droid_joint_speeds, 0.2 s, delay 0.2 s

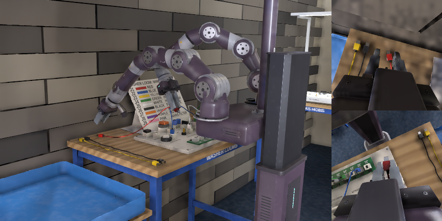R joints -28 29 25 76 -157 -79 32, 340 57 179, -56 14 -82, 24 97 0, 17. L joints -2 55 20 58 -30 10 35, 719 186 77, 63 6 -77, 10 -100 0, 32. Torso joints 757. Base. Camera -642 1269 479, 64 -74 -20, -76 -65 1

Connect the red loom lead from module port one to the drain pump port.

[0.00, -0.01, 0.00, 0.01, 0.00, 0.00, -0.01, 1.00, -0.01, -0.03, 0.09, -0.06, -0.09, 0.00, 0.10, 0.66, 0.000, 0.000, 0.000, 0.00]
